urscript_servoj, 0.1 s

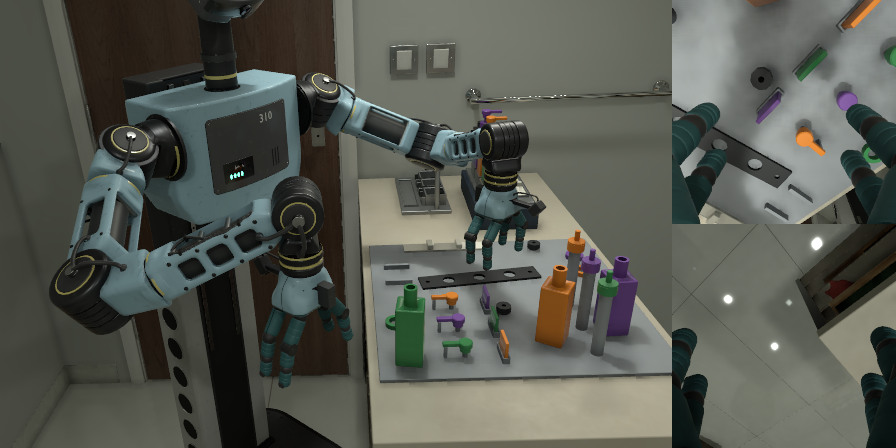R joints 55 45 -44 105 70 -114 -44, 470 -232 187, 0 0 -100, 0 100 0, 112, tips 19 -66 131, 19 66 131, -19 66 131, -19 -66 131. L joints 55 38 -43 91 61 -112 119, 518 240 160, 0 0 -100, -13 -99 0, 84, tips 19 49 131, 19 -51 131, -19 -51 131, -19 51 131. Torso joints 728. Base. Camera 987 -733 720, -61 67 -43, 76 65 -4
servoj([0.9643, 0.7846, -0.7667, 1.8328, 1.2256, -1.9880, -0.7684]) # right
rq_move(0) # right
set_thumb([0.019, -0.066, 0.131]) # right
set_index([0.019, 0.066, 0.131]) # right
set_middle([-0.019, 0.066, 0.131]) # right
set_ring([-0.019, -0.066, 0.131]) # right
servoj([0.9624, 0.6623, -0.7515, 1.5902, 1.0685, -1.9498, 2.0690]) # left
rq_move(64) # left
set_thumb([0.019, 0.049, 0.131]) # left
set_index([0.019, -0.051, 0.131]) # left
set_middle([-0.019, -0.051, 0.131]) # left
set_ring([-0.019, 0.051, 0.131]) # left
set_torso([0.728])
set_base([0.000, 0.000, 0.0000])

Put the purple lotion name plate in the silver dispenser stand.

servoj([0.9666, 0.7839, -0.7662, 1.8323, 1.2268, -1.9905, -0.7679]) # right
servoj([0.9865, 0.7393, -0.8314, 1.6288, 1.1429, -1.8889, 1.9146]) # left
rq_move(108) # left
set_thumb([0.019, 0.038, 0.131]) # left
set_index([0.019, -0.040, 0.131]) # left
set_middle([-0.019, -0.040, 0.131]) # left
set_ring([-0.019, 0.040, 0.131]) # left
set_torso([0.726])
